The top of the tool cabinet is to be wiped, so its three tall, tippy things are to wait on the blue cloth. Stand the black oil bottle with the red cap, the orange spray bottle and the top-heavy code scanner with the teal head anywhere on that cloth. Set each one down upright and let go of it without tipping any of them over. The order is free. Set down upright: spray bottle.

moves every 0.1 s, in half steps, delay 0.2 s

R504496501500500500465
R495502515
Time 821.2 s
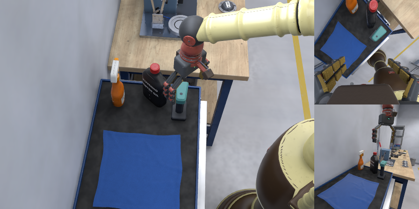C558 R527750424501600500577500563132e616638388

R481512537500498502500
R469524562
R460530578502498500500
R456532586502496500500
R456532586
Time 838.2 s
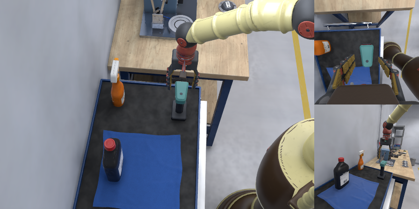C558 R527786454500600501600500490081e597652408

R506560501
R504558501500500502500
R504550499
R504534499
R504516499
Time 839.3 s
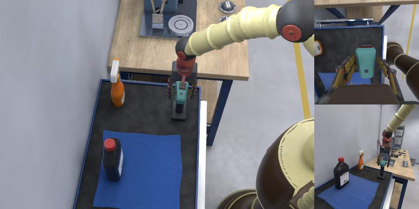C558 R528803454500600500600500491073e591660413

R502494498500500500460
R504496499500500500460
R504496501500500500460
R504498501500500500460
R504498501500500500490
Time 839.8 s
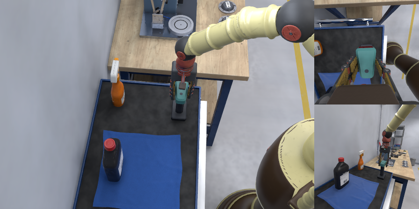C558 R527803454500600500600500491049e591660413

R504498499500500500490
R504496499500500500490
R504486499
R504474499
R502460500
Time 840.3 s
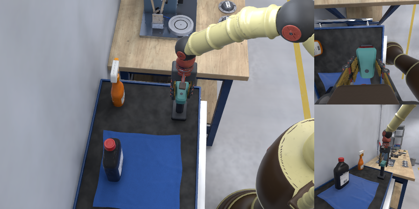C558 R528803454500600500600500491049e591659412

R502456500
R502466500
hold
hold
hold
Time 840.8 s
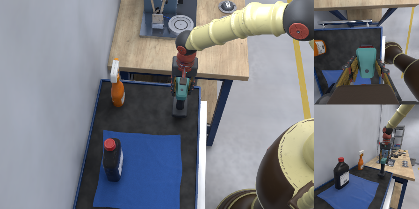C558 R528795454500600500600500491049e594656411

R497494471
R490494439
R485494412
R481494401
R481494399
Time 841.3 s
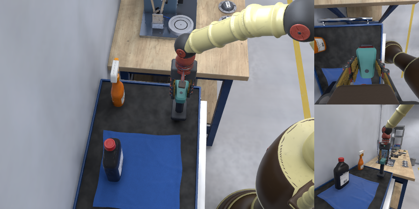C558 R525795444500600500600500491049e593655405

R481496401
R481496401
R481496399
R480494397
R482496397
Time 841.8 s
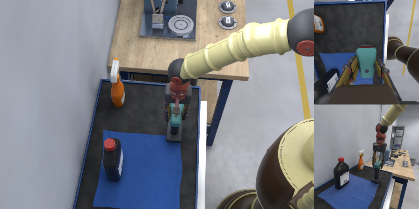C558 R519795417500600501600500491049e591653393

R481496399
R481498401498502502500
R483502412
R487508427
R492516452
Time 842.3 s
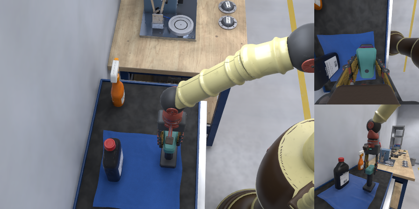C558 R513796393500600501599500490049e588653382

R498522475
R501520492
R502512500
R504504501
hold
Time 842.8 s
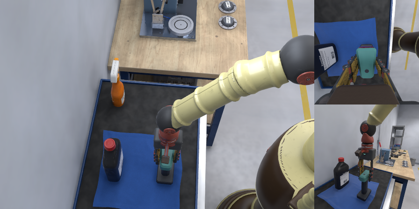C558 R511801384500600500599500490049e584656379

hold
hold
R502496500
hold
hold
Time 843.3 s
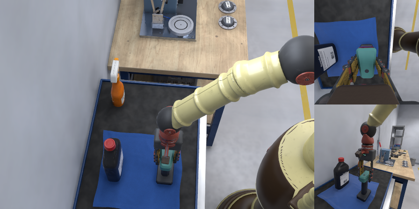C558 R511802384500600500599500490049e584656379

hold
hold
R504498499500500502515
hold
hold
hold
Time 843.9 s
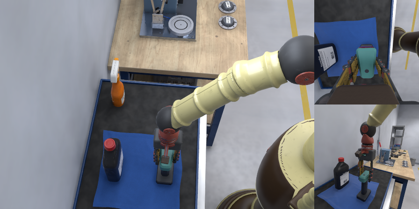C558 R511802384499600500599501490049e584656379

hold
R502496500500500500500
hold
hold
hold
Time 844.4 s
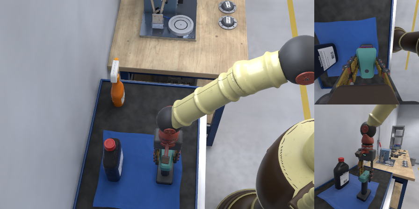C558 R511802384500600500599500490056e584656379

hold
R504488499500500500510
R504460501
R501430504500500500497
R496404513
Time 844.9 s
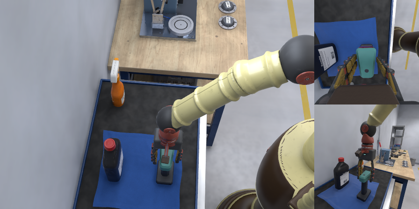C558 R511799384500600500599500490074e586655379

R490396525
R479398541
R467416559
R456440578
R448462588
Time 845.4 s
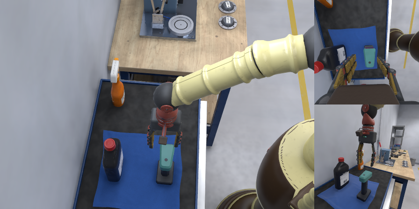C558 R505773394499600499600501490064e594647382

R447482594
R447492596502500500500
R449496597
R449494595
R449496595
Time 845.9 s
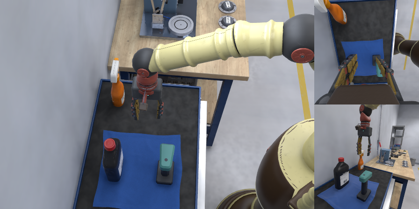C558 R490770420500600499599500490064e583653393

R447496596
R447498596
R447498596
R447498596
R449496595
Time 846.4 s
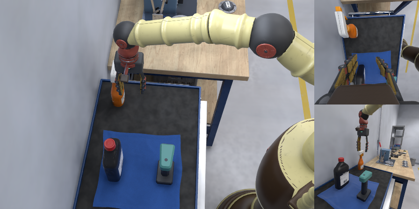C558 R475770446500600499600499490064e570667406

R450496591
R453496585
R461498572
R473498552
R490498525
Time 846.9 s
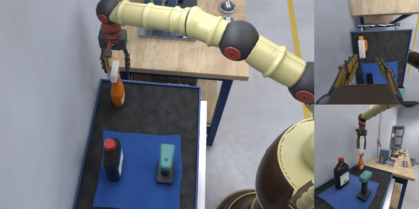C558 R462770469500600499599499490064e557688420

hold
hold
hold
hold
hold
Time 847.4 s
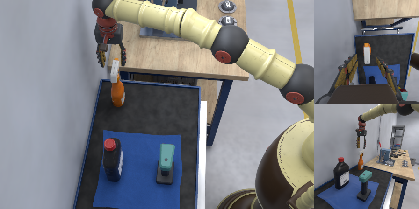C558 R461769470500600500600500490064e556693422

hold
R509498497
hold
hold
hold
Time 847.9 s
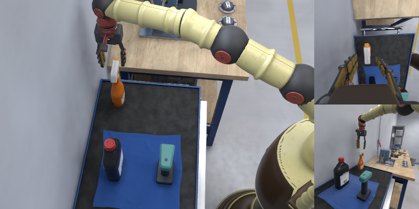C558 R461770471500600500599500490064e556692422

R504518499
R506540499500500500484
R506552499
R506548501
R506542499
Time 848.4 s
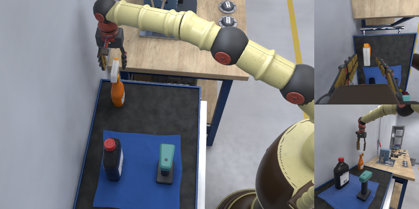C558 R461777471500600500600500490064e555695422

R507530497
R507512497
R507502497
hold
R504496499500500500460
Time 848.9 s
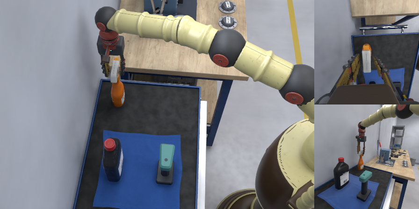C558 R461785470500600500599500490048e555697422

R504496499500500500460
R506496499500500500460
R506496499
R506496499502500500460
R506496499502500500460
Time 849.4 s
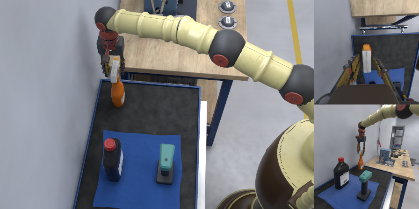C558 R461785471500600500599500490041e554697423

hold
hold
hold
hold
R504494499
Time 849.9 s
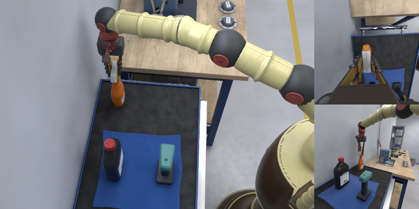C558 R461785471500600500600500490024e554697422

R504484499
R506472499
R506456499500500502500
R507450497
R507460497
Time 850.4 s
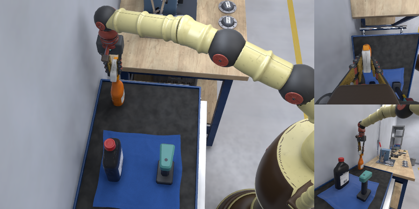C558 R461781471500600500600500490024e555695422

hold
R504492499
hold
R507492495
R520492469
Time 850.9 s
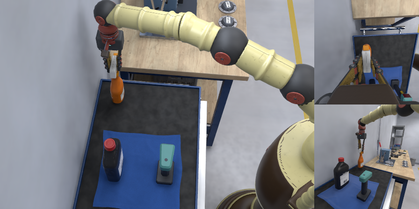C558 R461777471500600500600500490024e555694422

R533490439
R544488412
R546488400
R546492398
R544494400
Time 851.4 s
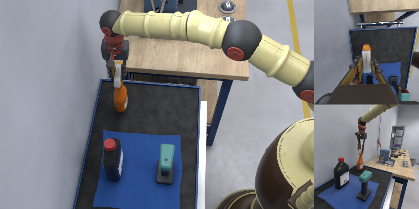C558 R468777454499600501599501490024e563677412

R544494400
R544494400
R544492398
R543492396
R541490395
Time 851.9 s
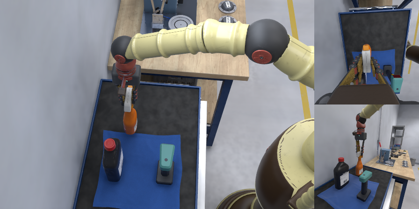C558 R480777424499600501599501490024e572663398

R539492395
R532492396
R527494395
R513498401
R503504413
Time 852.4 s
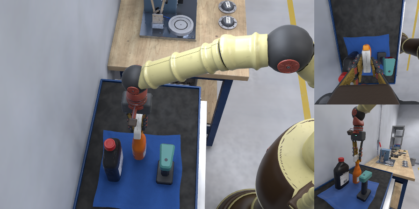C558 R487777396500600501599501490024e579656385

R498516443498500500500
R499526471
R501522492
R504512501
R506502501
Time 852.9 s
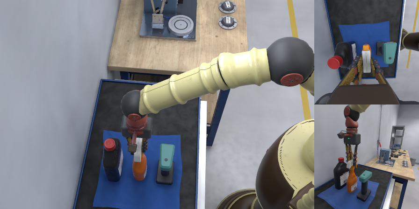C558 R486783385500600500599500490024e577658379

hold
R505498497
hold
R502494500500500500500
hold
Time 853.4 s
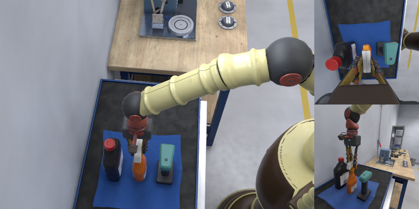C558 R486784385500600501599501490024e576658379

hold
hold
hold
R504498499500500500515
hold
hold
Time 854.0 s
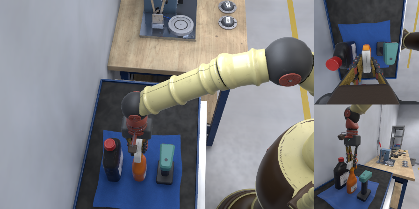C558 R486784385500600500599500490024e576658380

hold
R504496501
hold
R504488501500500500509
R504466499
